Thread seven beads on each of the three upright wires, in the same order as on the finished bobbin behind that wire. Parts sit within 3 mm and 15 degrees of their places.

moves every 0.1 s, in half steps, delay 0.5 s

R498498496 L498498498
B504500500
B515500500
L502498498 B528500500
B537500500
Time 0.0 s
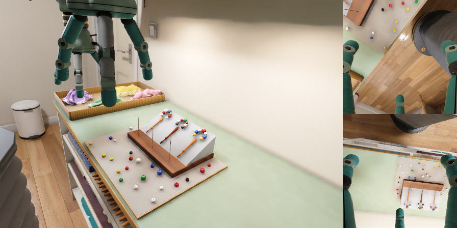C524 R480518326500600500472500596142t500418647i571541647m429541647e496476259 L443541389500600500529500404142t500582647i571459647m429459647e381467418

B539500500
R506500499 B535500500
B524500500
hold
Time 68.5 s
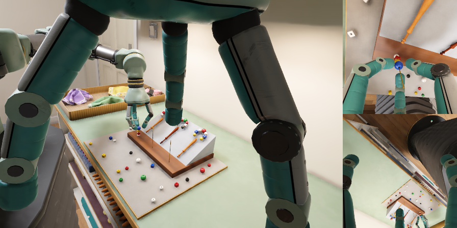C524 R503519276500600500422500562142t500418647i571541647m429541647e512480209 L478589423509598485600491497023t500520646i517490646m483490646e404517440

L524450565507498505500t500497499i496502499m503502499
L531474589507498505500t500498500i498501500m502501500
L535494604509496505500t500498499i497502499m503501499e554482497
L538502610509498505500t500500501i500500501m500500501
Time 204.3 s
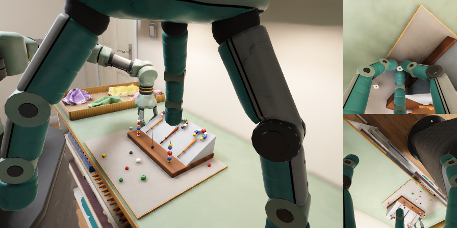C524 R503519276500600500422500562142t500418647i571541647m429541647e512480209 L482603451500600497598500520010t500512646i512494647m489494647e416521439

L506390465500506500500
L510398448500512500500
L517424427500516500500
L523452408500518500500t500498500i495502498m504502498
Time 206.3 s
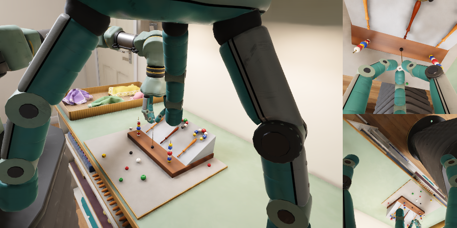C524 R503519276500600500422500562142t500418647i571541647m429541647e512479209 L494573405499600498599500487010t500512647i512494647m489494647e430510436

L498498498
L496498499
L494500499
hold
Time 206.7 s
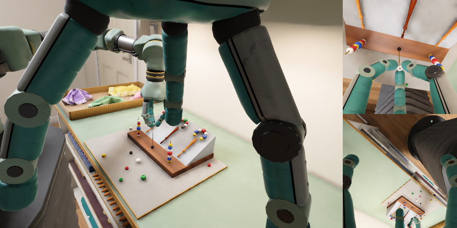C524 R503519276500600500422500562142t500418647i571541647m429541647e512479209 L494575403500600497599500486010t500512647i512494647m489494647e431511436

L496502499
L498504498
L500508498
L500508498
L498510498
L496512499
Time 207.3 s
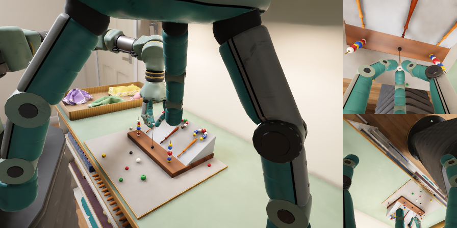C524 R503519276500600500422500562142t500418647i571541647m429541647e512479209 L493576403500600497599500486010t500512647i512494647m489494647e430511436

L496518499
L498524498
L498532498
L498536498
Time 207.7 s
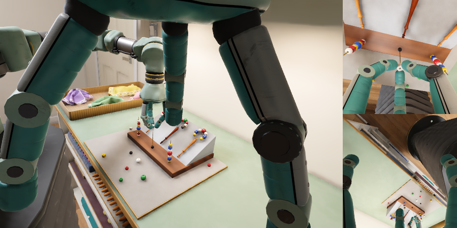C524 R503519276500600500422500562142t500418647i571541647m429541647e512479209 L494577403500600497599500486010t500512647i512494647m489494647e431512436

L498540498
L498540500
L498540500
L498538500
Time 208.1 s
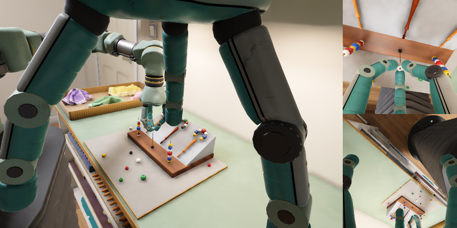C524 R503519276500600500422500562142t500418647i571541647m429541647e512479209 L493580403500600497599500486009t500512647i512494646m489494647e431513436

L498532498
L498528498
L498520498t500497498m503501499
L498516498
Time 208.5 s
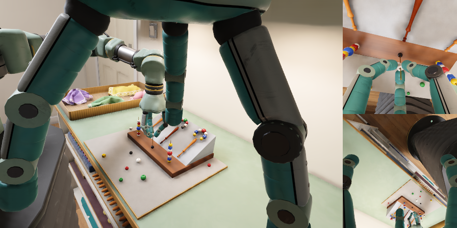C524 R503519276500600500422500562142t500418647i571541647m429541647e512479209 L493588403500600497599500486009t500512647i511494646m489494647e431517436

hold
hold
hold
hold
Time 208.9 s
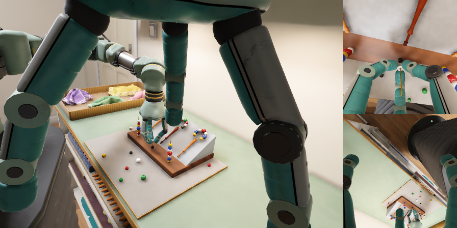C524 R503519276500600500422500562142t500418647i571541647m429541647e512479209 L493593403500600497599500486009t500512647i511494646m489494647e432519436

Lt500498499i498501499m502501499
Lt500500501i499500500m501500500
Lt500502500i501499500m499499500
Lt500503500i503498500m497498500
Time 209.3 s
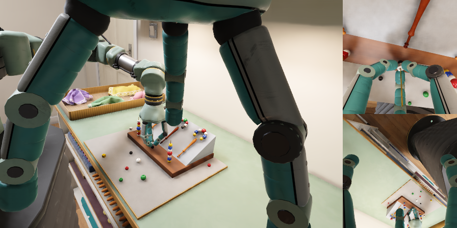C524 R503519276500600500422500562142t500418647i571541647m429541647e512479209 L493595403500600497599500486010t500512646i511494646m489494647e432520436

Lt500504500i504498500m496498500
Lt500505500i504497500m495497500
Li503498500
hold
hold
